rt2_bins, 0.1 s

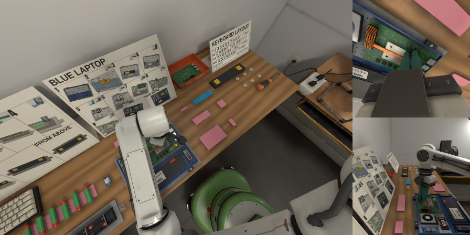R 616 146 41, 0 0 -100, 66 -75 0, 7. Base. Head -35 68. Camera 489 162 569, 31 -22 -93, -57 -82 0

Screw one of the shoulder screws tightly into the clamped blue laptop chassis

0 128 127 128 128 128 94 254 128 128 128 128 128
